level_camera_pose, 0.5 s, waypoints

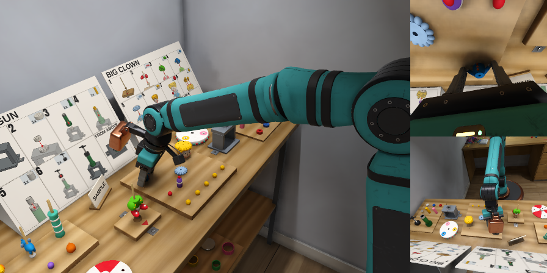R -185 629 765, -31 94 10, -29 1 -96, 57. Camera 645, 0 54 84, 100 1 0
R454657441469594510471501404057

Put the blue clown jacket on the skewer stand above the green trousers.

R454645439469595509472500404051
